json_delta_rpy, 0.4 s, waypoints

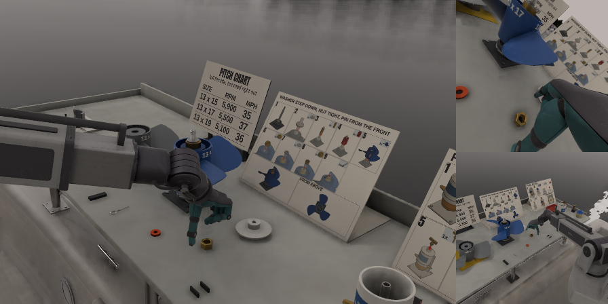R 570 -362 872, 0 0 -100, 100 1 0, 64, tips 15 -9 122, 16 102 119, 6 36 87, -8 31 78, -18 32 70. Base. Camera -207 -883 1470, 79 48 -39, 53 -85 4

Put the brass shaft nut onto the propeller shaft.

{"arm": {"position": {"x": -0.9, "y": -1.3, "z": -7.2}, "rotation": {"roll": 0.1, "pitch": -0.1, "yaw": -3.6}, "grip": 0.44, "thumb": {"thumb_x": -1.0, "thumb_y": 17.0, "thumb_z": 0.1}, "index": {"index_x": -0.9, "index_y": -15.3, "index_z": 3.6}, "middle": {"middle_x": 0.0, "middle_y": -0.1, "middle_z": -0.3}, "ring": {"ring_x": 0.0, "ring_y": -0.3, "ring_z": -1.2}, "little": {"little_x": 0.4, "little_y": 0.4, "little_z": 0.3}}, "base": {"forward": 0.1, "left": 0.1, "turn_left": 0.0}}
